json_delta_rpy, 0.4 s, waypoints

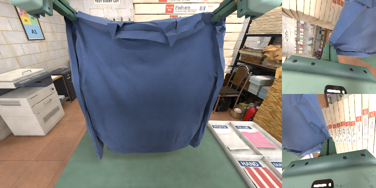R 517 -215 1553, 88 21 -43, 44 0 90, 3. L 519 195 1557, 88 -21 -43, -44 0 -90, 3. Base. Head 0 27. Camera 128 -2 1503, 89 0 -46, 0 -100 0

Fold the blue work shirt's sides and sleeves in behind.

{"right": {"position": {"x": 0.0, "y": 1.9, "z": 0.0}, "rotation": {"roll": -0.1, "pitch": 0.2, "yaw": -0.1}, "grip": 0.02}, "left": {"position": {"x": -0.7, "y": 2.2, "z": 0.7}, "rotation": {"roll": -0.1, "pitch": -0.1, "yaw": 0.1}, "grip": 0.01}, "base": {"forward": 0.0, "left": -0.1, "turn_left": 0.0}}
